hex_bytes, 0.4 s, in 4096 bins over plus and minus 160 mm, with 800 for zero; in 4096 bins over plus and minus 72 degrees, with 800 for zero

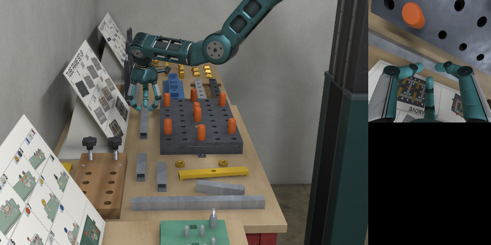R -129 579 1579, 0 100 0, 0 0 -100, 30, tips 0 -24 150, 20 11 150, -20 11 150. Base. Camera 599, 0 37 93, 100 -1 0

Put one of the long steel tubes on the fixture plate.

7AE775806808805558B448007E880E81880F80E7E880F80E800800800
